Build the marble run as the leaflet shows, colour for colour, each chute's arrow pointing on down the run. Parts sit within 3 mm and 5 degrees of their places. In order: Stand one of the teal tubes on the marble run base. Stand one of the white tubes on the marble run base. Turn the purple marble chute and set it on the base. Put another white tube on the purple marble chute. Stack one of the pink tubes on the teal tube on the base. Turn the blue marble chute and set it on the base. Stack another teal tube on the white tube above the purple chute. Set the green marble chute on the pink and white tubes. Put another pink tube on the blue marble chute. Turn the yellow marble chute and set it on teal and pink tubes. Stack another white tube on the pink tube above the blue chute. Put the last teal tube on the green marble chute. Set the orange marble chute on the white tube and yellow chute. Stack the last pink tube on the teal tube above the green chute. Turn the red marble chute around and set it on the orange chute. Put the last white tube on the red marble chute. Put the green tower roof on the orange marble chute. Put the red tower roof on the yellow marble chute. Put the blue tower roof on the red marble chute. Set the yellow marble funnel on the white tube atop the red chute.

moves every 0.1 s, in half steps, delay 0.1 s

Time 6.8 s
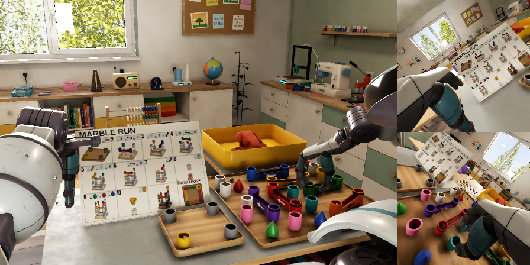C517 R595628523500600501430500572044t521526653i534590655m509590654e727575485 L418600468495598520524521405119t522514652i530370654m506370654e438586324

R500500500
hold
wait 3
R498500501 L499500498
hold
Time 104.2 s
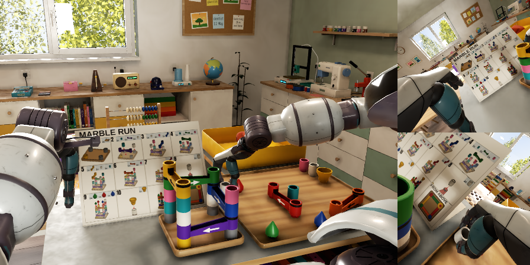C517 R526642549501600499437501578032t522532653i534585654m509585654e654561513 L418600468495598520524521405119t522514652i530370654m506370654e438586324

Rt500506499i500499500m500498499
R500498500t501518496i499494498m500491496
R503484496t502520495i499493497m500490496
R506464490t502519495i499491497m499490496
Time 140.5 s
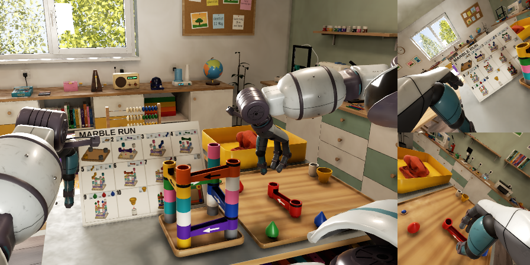C517 R562616529500600499586501551034t521530653i534585654m509585655e648538506 L418600468495598521524521405119t522514652i530370654m506370654e438586324

R559564519499532498500
R542554512499522498500
R523538506499512498500
R510520502
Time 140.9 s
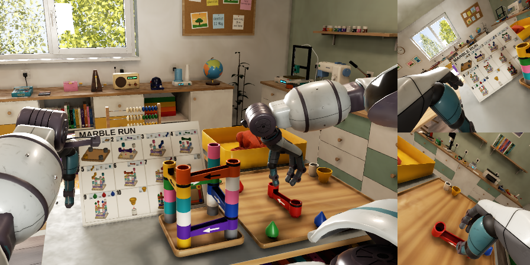C517 R573628532500600499594500533034t521530653i534585654m509585655e654546509 L418600468495598520524521405119t522514652i530370654m506370654e438586324

hold
hold
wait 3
R498498501
hold
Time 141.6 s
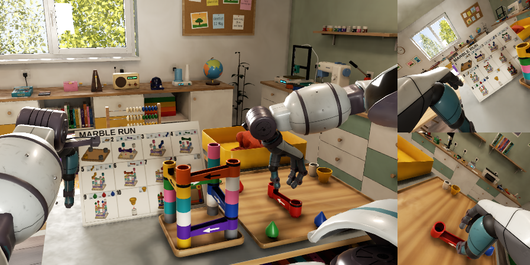C517 R574630532501600499595500533034t521530653i534585654m509585655e655547509 L418600468495598520524521405119t522514652i530370654m506370654e438586324

hold
hold
R503516501
R503534501500502500500e495508503
R503550501e494518505
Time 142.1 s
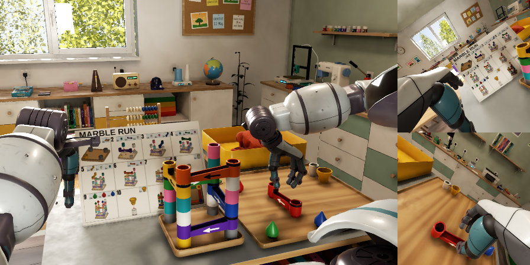C517 R574630532501600499595500533034t521530653i534585654m509585655e654547509 L418600468495598521524521405119t522514652i530370654m506370654e438586324

R500552500e490524507
R500546500e496522506
R500534500
R500522500
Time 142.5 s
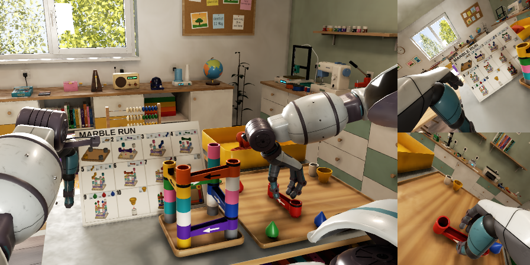C517 R574640532501600499595499532034t521530653i534585654m509585655e653551511 L418600468495598520524521405119t522514652i530370654m506370654e438586324

R499514498
R500508500
hold
hold
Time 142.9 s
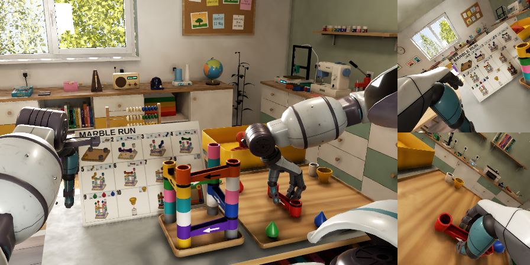C517 R574644532501600499595499532034t521530653i534585654m509585655e652553511 L418600468495598520524521405119t522514652i530370654m506370654e438586324

hold
Rt500503500i500497500m500496500
Rt500507500i500496500m500495500
Rt500505500i500496500m500495500
Rt500504500i500495500m500495500
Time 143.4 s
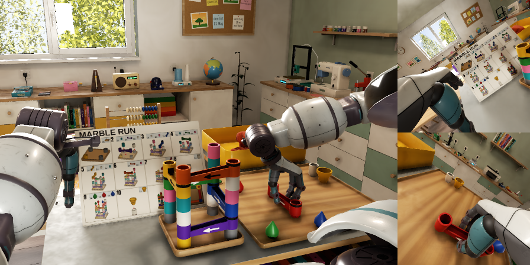C517 R574644532501600499595500532026t521535653i534582654m509581655e652553511 L418600468495598520524521405119t522514652i530370654m506370654e438586324

Rt500504500i500496500m500495500
Rt500500499i499500500m500499500
Rt501512497i499496499m500495498
R500496500t502524492i498490496m500490495
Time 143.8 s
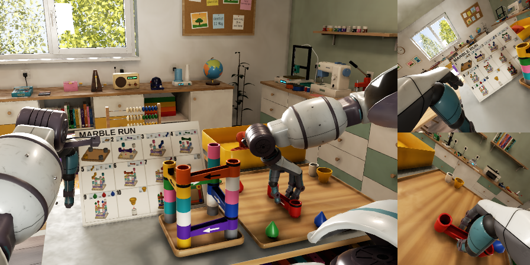C517 R574644532501600499595500532023t521536653i534579655m509579655e653553511 L418600468495598520524521405119t522514652i530370654m506370654e438586324

R500478500t503529490i498486496m499487494
R500454500i498487496m499487494
R499422498i498486495m499486494e508462489
R499398498e509442482
